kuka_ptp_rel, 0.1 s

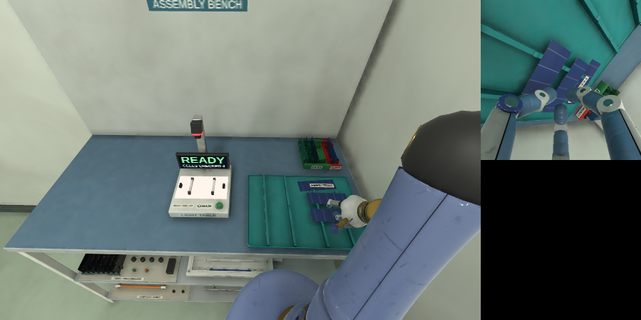R joints 27 17 -18 140 88 33 -128, 412 -172 99, 57 12 -82, 82 2 57, 14, tips 0 -15 147, 13 8 147, -13 7 147. Torso joints 571. Base. Head 0 46. Camera 20 151 737, 70 0 -72, 0 -100 0

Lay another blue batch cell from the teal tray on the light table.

PTP_REL {A1 0.27, A2 1.30, A3 0.07, A4 0.46, A5 2.53, A6 0.50, A7 -3.00}
